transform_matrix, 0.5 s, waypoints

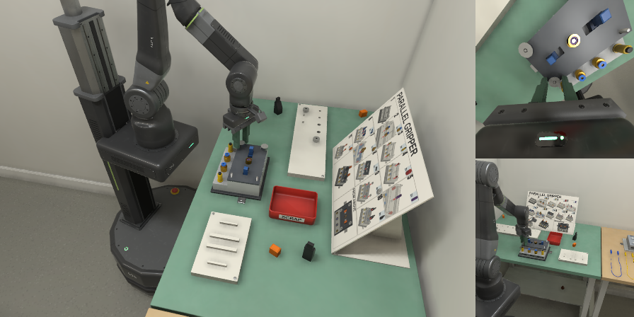R 410 10 79, 0 0 -100, -33 -94 0, 29. Base. Camera 773 -735 774, -33 65 -68, 89 45 -1
matrix: 0.943 -0.332 -0.002 0.410 -0.332 -0.943 -0.004 0.010 -0.001 0.004 -1.000 0.079; gripper: 0.029
base: 0.000 0.000 0.000

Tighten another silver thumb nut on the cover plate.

matrix: 0.995 -0.099 -0.001 0.410 -0.099 -0.995 -0.004 0.011 -0.001 0.004 -1.000 0.079; gripper: 0.000
